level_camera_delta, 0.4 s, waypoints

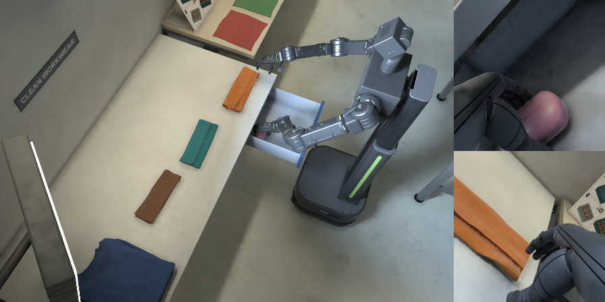R 255 1758 1494, -9 100 4, -92 -10 39, 55, tips 13 5 105, 18 73 105, 3 73 105, -11 73 102, -23 75 92. L 259 1976 1234, -11 99 5, 91 12 -39, 68, tips 12 1 105, 18 -79 105, 3 -79 105, -10 -80 103, -22 -78 90. Base. Camera 2641, 3 87 49, 100 -3 0

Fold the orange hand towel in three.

R500500500500500500501t500501500i500500500m500500501r500500500l500500500 L529351490500500499501i500500500m500500500r500500500l499497499 B500500500
